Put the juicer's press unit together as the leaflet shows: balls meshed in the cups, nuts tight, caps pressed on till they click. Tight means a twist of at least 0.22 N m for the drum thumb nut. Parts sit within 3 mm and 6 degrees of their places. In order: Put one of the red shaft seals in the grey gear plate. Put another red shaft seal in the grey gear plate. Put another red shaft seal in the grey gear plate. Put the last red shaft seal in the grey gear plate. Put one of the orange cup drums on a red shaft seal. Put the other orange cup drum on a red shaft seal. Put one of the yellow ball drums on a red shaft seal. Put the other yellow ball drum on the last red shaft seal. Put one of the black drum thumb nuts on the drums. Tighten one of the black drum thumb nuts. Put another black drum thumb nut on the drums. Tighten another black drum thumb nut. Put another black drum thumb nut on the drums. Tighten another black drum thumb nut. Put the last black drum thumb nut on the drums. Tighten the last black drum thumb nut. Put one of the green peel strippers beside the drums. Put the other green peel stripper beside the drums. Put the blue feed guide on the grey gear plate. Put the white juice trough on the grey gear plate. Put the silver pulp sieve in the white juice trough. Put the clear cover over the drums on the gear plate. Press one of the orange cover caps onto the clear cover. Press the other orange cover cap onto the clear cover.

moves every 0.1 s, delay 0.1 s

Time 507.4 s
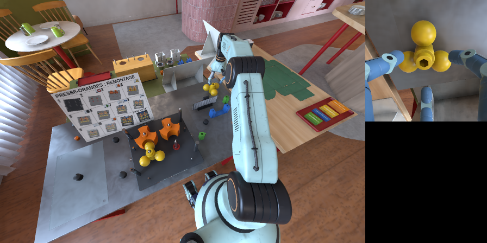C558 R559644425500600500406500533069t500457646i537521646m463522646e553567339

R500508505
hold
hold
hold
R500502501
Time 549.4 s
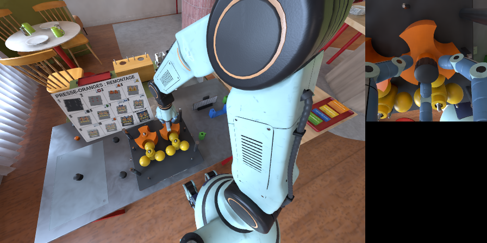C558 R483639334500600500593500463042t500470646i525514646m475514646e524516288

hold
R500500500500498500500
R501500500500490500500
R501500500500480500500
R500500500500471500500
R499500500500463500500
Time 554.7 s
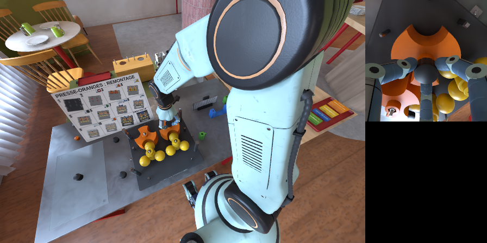C558 R483639334500600500543500410028t500478646i519511645m481511645e524516288

R500500500500506500500
R500500500500511500500m510494495
R500501500500516500500m510493495
R500501500500521500500
R500501500500525500500t500509496i490494495
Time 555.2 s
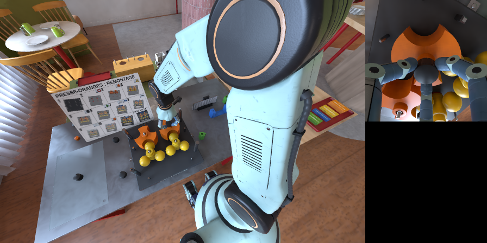C558 R483640335500600500528500404028t500478646i519511645m481511645e524516288

R500501500500527500500t500510496i489494495m511492494
R500501500500528500500
R500501500500528500500t500512495i487492494m514491493
R500501500500528500500t500514494i484491492m516490491
R500501500500529500500t500515493i483490491m517489490
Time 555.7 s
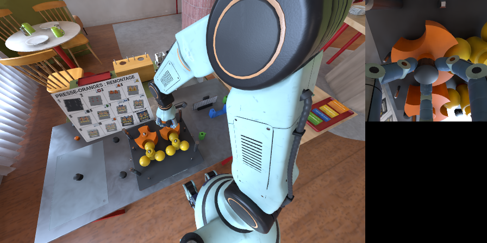C558 R483640334500600500478500402028t500478646i519511645m481511645e524516288

R500501500500529500500m517489491
R500501500500528500500m516489491
R500500500500528500500
R500501499500528500500
R500501500500528500500t500512495i487492494m513491493
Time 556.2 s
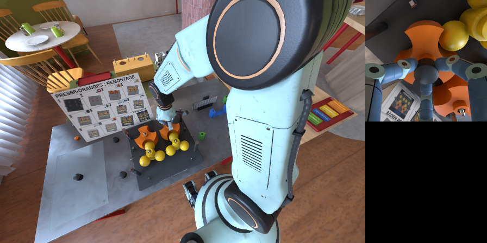C558 R483640334500600500431500428027t500478645i519511645m481511645e524516288

R500500500500528500500t500510496i489494495m512492494
R500501500500529500500t500512495i486492494m514491493
R500501500500528500500t500513494i485492492m515490492
R500501500500528500500t500511496i489493495m512492494
R500501500500528500500t500512495i487492493m514491493
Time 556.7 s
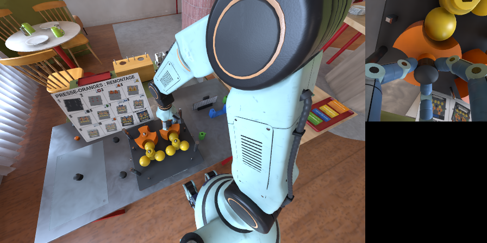C558 R483640334500600500404500474028t500478646i519511645m481511645e524516288

R500500500500529500500t500514494i485491492m516490491
R500501500500529500500t500515493i483490491m517489490
R500501500500528500500t500514494i484491492m516489491
R500500500500528500500t500510496i489494495m511492495
R500500500500529500500t500512495i487492494m513491493
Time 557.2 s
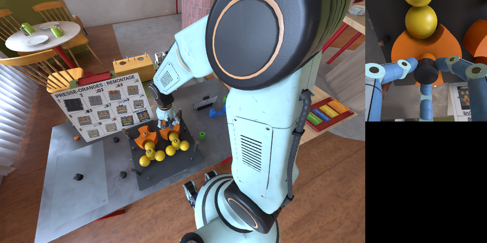C558 R483640334500600500404500527027t500478645i519511645m481511645e524516288

R500501500500529500500t500510496i490494495m511492495
R500501500500528500500
R500501500500528500500t500511495i488493494m513492493
R500501500500528500500t500513494i486492493m515490492
R500500500500528500500t500515494i484490492m517489491
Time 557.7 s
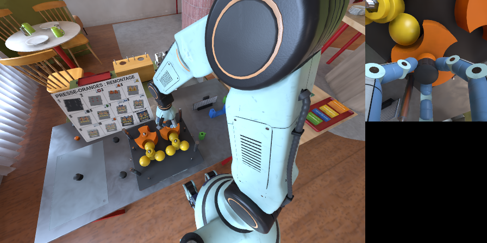C558 R483640334501600500432500573028t500478646i519511645m481511645e524516288

R500501500500528500500t500515493i483490491m518488490
R500501500500528500500t500512495i487492494m514491493
R500500500501528500500t500510496i489493495m512492494
R500501500501528500500
R500501500500528500500t500510496i489494495m511492495
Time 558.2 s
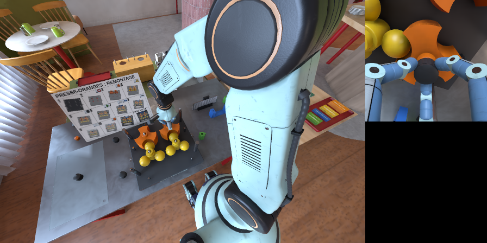C558 R483640334501600500479500598028t500478646i519511645m481511645e524516288

R500501500500528500500
R500501500500529500500t500512495i487493494m513491493
R500500500500529500500t500513494i485491493m515490492
R500501500500528500500t500514494i485491492m516489491
R500501500500528500500t500511496i488493495m512491494
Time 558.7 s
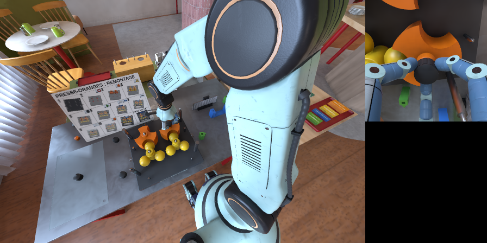C558 R483640334501600500533500594028t500478646i519511645m481511645e524516288

R500500500500528500500t500509496i490494496m510492495
R500501500501528500500t500511496i488493495m512491494
R500501500501529500500t500511495i488493494
R500501500500528500500m512492494
R500501500500528500500t500512495i487492494m513491493
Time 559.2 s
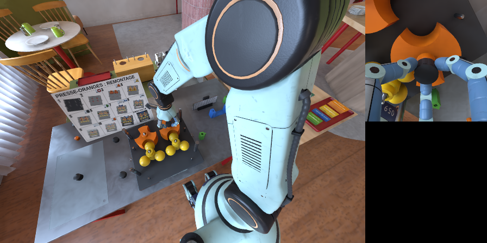C558 R483640335500600500577500564028t500478646i519511645m481511645e524516288

R500500500500529500500t500513494i486491493m515490492
R500500500500529500500i485491493
R500501500500528500500t500510496i489493495m511492494
R500501500500528500500t500508497i491495496m509493496
R500501500500529500500t500509496m510493495
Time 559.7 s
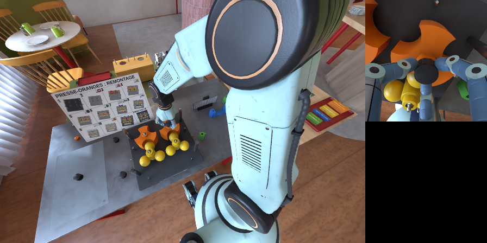C558 R483640335500600500599500516028t500478646i519511645m481511645e524516288

R500501500500529500500t500511495i488493494m512492494
R500500500500527500500t500512495i486492494m514491493
R500500500500524500500t500514494i485491492m516489491
R500501500500522500500t500511496i488493495m512491494
R500501500500517500500t500509497i491494496m510493496
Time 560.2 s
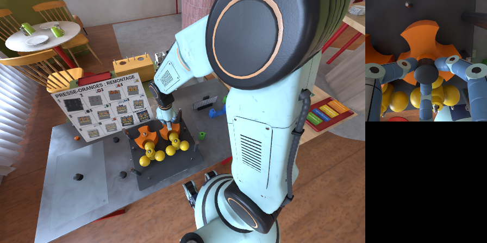C558 R483640334500600500594500465028t500478646i519511645m481511645e524516288

R500501500500511500500t500509496i490494495m510493495
Rt500511495i488493494m512492494
Rt500512495i487493494m513491493
Rt500513494i486492493m514490492
R500501500500500500500
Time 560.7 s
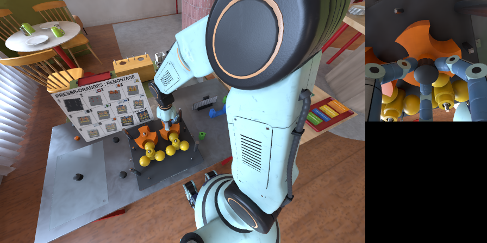C558 R483640335500600500586500449028t500478646i519511645m481511645e524516288

hold
Rt500513494i485491492m515490492
R500500500t500509496i490494495m510493495
Rt500502499i498499499m502498499
Rt500499500i501501500m499501500
Rt500497500i503502500m497502500
Rt500494500i505503500m495503500
Rt500493501i506504501m494503501
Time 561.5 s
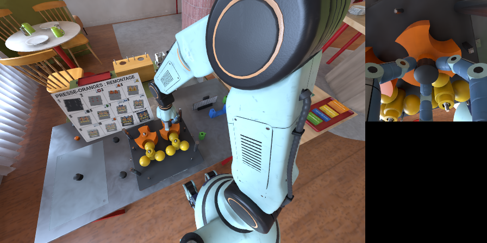C558 R483640334500600500586500448033t500476646i521512645m479512645e524516288

Ri504502501
Rm497502501
Ri501500501
R500499500
R500498500500497500500
R500499500500489500500
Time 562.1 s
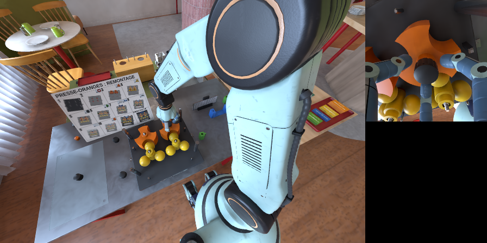C558 R483640334500600500586500449045t500469647i527515647m474515646e524516288

R500500500500480500500
R500500500500471500500
R500500500500462500500
R500500500500454500500
R500501500500449500500
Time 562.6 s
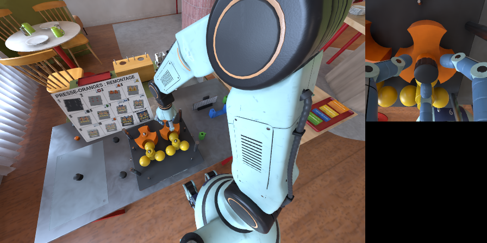C558 R483640334500600500600500499045t500469647i527515647m474515646e524516288

R500501500500448500500
R500500500500448500500
R500500500500448500500
R500500500500447500500
R500500500500448500500
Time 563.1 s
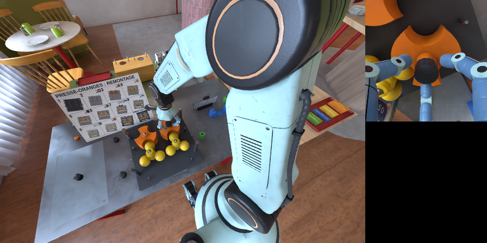C558 R483640334500600500556500583045t500469647i527515647m474515646e524516288

R500500500500447500500
R500500500500447500500
R500500500500447500500
R500500500500449499500
R500500500500448499500
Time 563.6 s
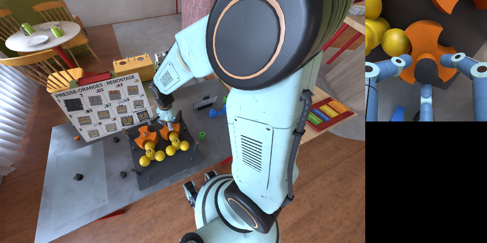C558 R483640334500600500461500592045t500469647i527515647m474515646e524516288

R500500500499447500500
R500500500499448500500
R500500500500448500500
R500500500500447500500
R500500500500447500500
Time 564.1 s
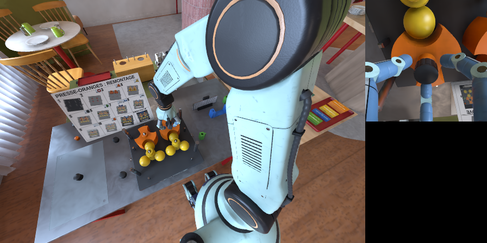C558 R483640334500600500402500517045t500469647i527515647m474515646e524516288

R500500500500447500500
R500500500500448500500
R500500500500448500500
R500500500500448500500
R500500500500447500500
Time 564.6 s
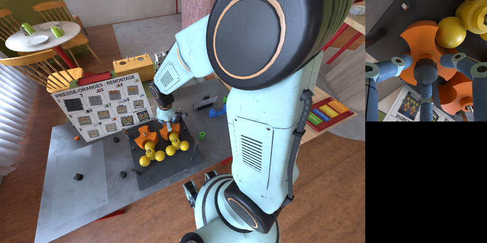C558 R483640334500600500432500427045t500469647i527515647m474515646e524516288

R500500500500447500500
R500500500500449500500
R500500500500455500500
R500500500500461500500
R500499500500470500500
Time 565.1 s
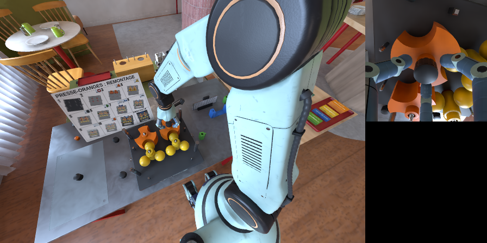C558 R483640334500600500518500402045t500469647i527515647m474515646e524516288

R500499500500479500500
R500500500500490500500
hold
hold
Rt500505500i496498500m504498500
hold
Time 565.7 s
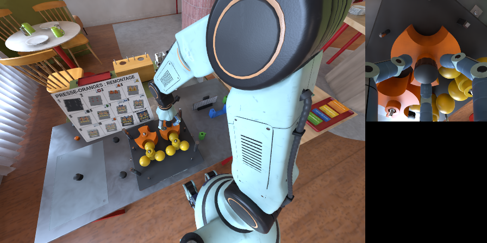C558 R483640334500600500543500410045t500469647i527515647m474515646e524516288

Rt500505500i495498500m504498500
Rt500504500i496498500m504498500
Rt500503499i497498499m503498499
Rt500506498i493496497m507496497
Rt500509496i489494495m510494495
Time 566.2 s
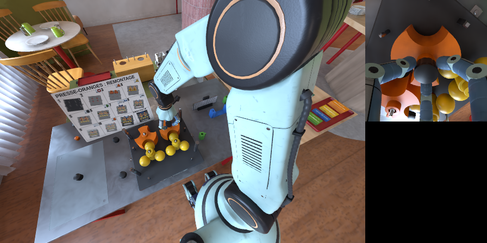C558 R483640334500600500543500409032t500476646i521512646m479512646e524516288

Rm509494496
Rt500508497
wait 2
R500499500500501500500
R500500500500506500500
R500500500500512500500
R500500500500519500500
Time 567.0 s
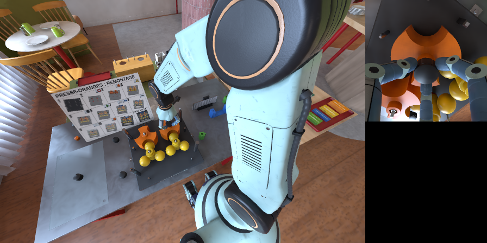C558 R483640334500600500539500408029t500478646i520511646m481511645e524516288

R500501500500524500500
R500501500501528500500
R500501500500531500500
R500501500500532500500
R500501500500532500500
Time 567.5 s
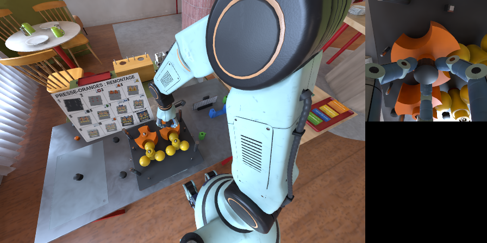C558 R483640335500600500493500400029t500478646i519511646m481511645e524516288

R499501499500532500500
R500501500500532500500
R500501500500531500500
R500501500500531500500
R500501500500532500500
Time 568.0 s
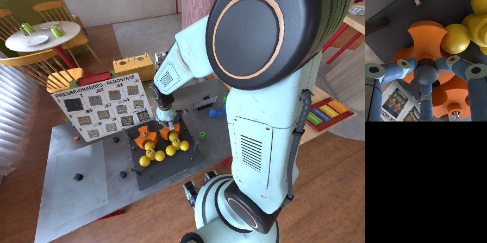C558 R483640334500600500437500422029t500478646i519511645m481511645e524516288

R500501500500532500500
R500501500500532500500
R500501500500532500500
R500501500500532500500
R500501500500532500500i492494496
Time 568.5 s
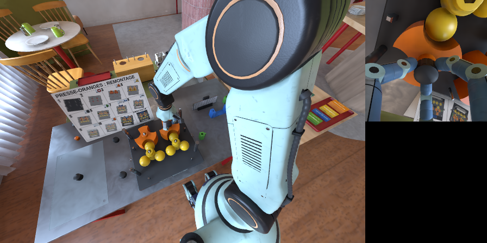C558 R483640334500600500404500472029t500478646i519511645m481511645e524516288

R500500500500532500500
R500501500500532500500
R500501500500532500500
R500501499500532500500
R500501499500532500500
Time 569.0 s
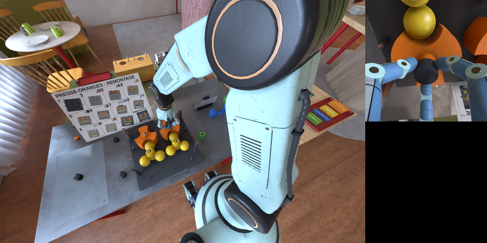C558 R483640334501600500405500532029t500478646i520511645m481511645e524516288

R500500500500532500500
R500501500500532500500
R500501500500532500500
R500500500500532500500
R500501499500532500500
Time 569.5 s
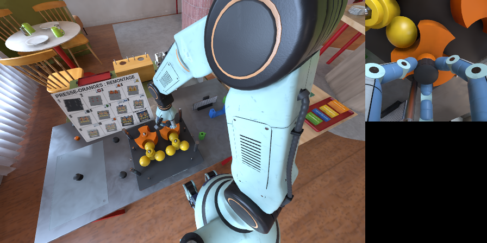C558 R483640334501600500441500580029t500478646i520511645m481511645e523516289

R500501499500532500500
R500501500500532500500
R499501500500533500500
R499500500500532500500
R500501500501532500500
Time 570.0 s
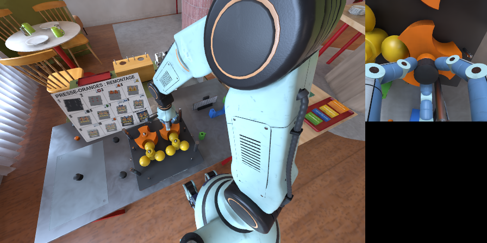C558 R482640334501600500498500600029t500478646i519511645m481512645e523516289

R500501500501532500500
R500500500500532500500
R500501500500532500500
R499501500500532500500
R499500500500533500500
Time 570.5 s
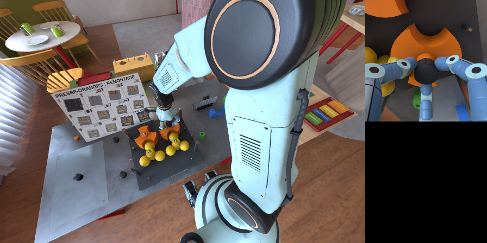C558 R483640334501600500555500584029t500478646i520511645m481512645e523516289

R500501500501531500500
R500501500501532500500
R500500500500532500500i491495497m508494497
R500501500500532500500
R500501500500532500500
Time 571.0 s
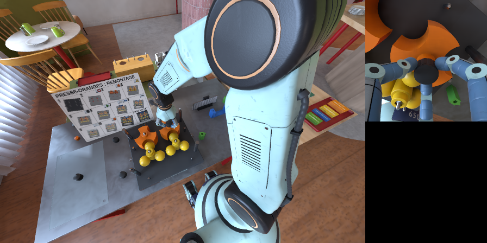C558 R483640335501600500593500536029t500478646i520511645m481512645e523516289

R500501500500532500500
R500501500500532500500
R500500500500531500500
R500501500501528500500
R500501500501524500500
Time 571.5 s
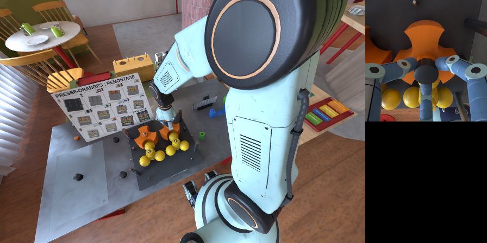C558 R483640335500600500597500477029t500478646i520511646m481511645e524516289

R500500500500518500500
R500501500500512500500
R500501500500506500500
hold
hold
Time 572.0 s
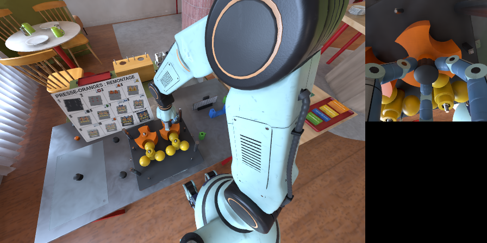C558 R483640335500600500586500449029t500478646i520511646m481511645e524516289

R500500500t500505498i494497498m505496498
Rt500501500i499499500m501499500
Rt500498500i501501500m499501500
Rt500496500i503502500m497502500
Rt500494500i505503500m495503500
Rt500494500i506504500m494503500
Ri504502500
hold
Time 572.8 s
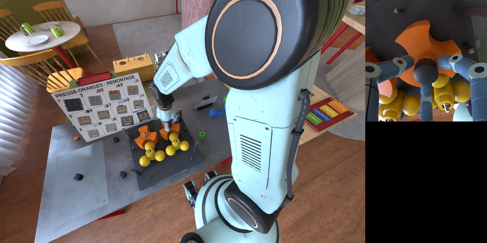C558 R483640334500600500586500449040t500471646i524514646m476514646e524516288

Rm499501500
Rm499500501
R499499500500498500500
R500499500500490500500
R500500500500480500500
R500500500500470500500
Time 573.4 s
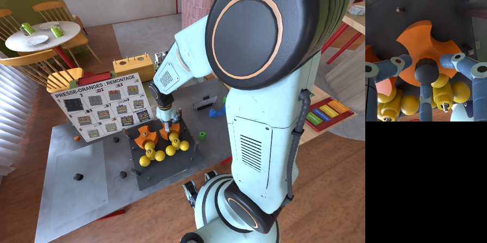C558 R483640334500600500589500455045t500469646i526515646m473515647e524516288

R500500500500462500500
R500500500500454500500
R500500500500449500500
R500500500499447500500
R500500500499448500500
